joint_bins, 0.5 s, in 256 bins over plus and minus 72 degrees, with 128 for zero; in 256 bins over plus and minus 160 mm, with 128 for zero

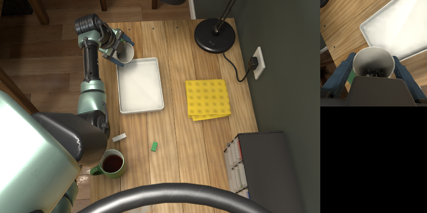R joints -27 52 -29 49 1 -84 128, 586 319 122, 41 -10 -91, -90 -20 -38, 71. Torso joints 686. Camera 193 -147 1027, 32 25 -91, 65 -76 3

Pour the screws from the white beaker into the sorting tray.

132 124 121 142 122 121 117 195 128
